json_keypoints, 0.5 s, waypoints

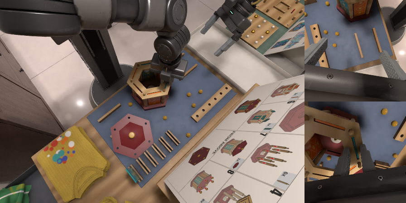R 480 47 163, 1 0 -100, 86 50 1, 22. L 493 251 230, -15 -54 -83, -89 45 -13, 110. Base. Camera 666 -186 703, -28 23 -93, 67 74 -1
{"right": {"points": [479.0, 46.4, 283.2, 462.1, 36.1, 163.0, 498.2, 57.0, 163.4]}, "left": {"points": [512.0, 316.1, 329.0, 435.9, 280.6, 221.4, 550.9, 222.4, 237.8]}, "base": [0.0, 0.0, 0.000]}

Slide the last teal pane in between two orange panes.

{"right": {"points": [484.0, 34.4, 322.1, 465.7, 26.2, 201.9, 503.4, 43.9, 202.2]}, "left": {"points": [511.8, 315.8, 329.2, 435.8, 280.4, 221.6, 550.8, 222.1, 238.0]}}
